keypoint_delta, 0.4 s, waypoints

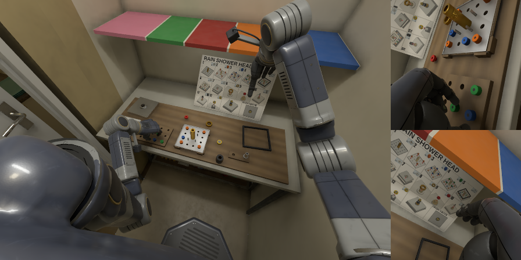R 202 317 446, 0 100 0, 39 0 92, 96, tips 15 -12 123, 21 106 124, 4 106 125, -13 107 122, -28 104 102. L -213 632 439, -14 96 22, -85 -1 -53, 19, tips 15 -24 125, 15 -71 125, 6 -44 74, -10 -40 66, -22 -39 59. Camera 689, 0 80 61, 100 0 0

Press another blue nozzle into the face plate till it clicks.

R500500500 L500509499504500503497500498i500500500m500500500r500500500l500500500
